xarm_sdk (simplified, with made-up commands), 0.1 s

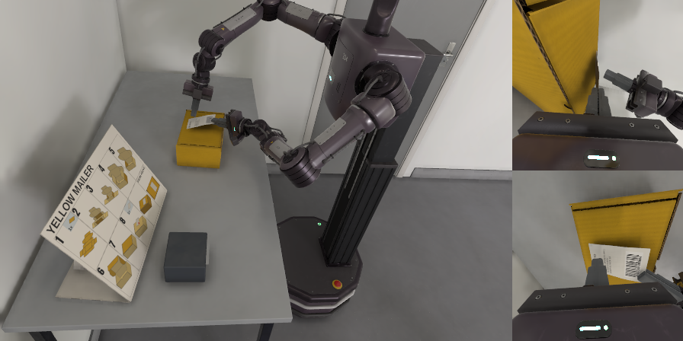R 610 -181 146, 18 15 -97, -98 10 -17, 0. L 524 -142 136, 81 -55 -20, 21 -5 98, 0. Base. Camera 538 991 855, -14 -75 -64, -99 9 11
right.set_servo_cartesian([609.7, -181.3, 146.3, -170.0, 9.6, -93.9])
right.set_gripper_position(0)
left.set_servo_cartesian([524.3, -142.3, 136.5, 101.8, 4.7, 56.5])
left.set_gripper_position(1)
base.move(0.0, 0.0, 0.0)

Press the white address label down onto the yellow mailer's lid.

right.set_servo_cartesian([609.9, -172.7, 133.3, -169.9, 9.7, -93.9])
right.set_gripper_position(2)
left.set_servo_cartesian([518.5, -141.6, 126.6, 101.9, 4.6, 56.5])
left.set_gripper_position(4)
base.move(0.0, -0.1, 0.0)
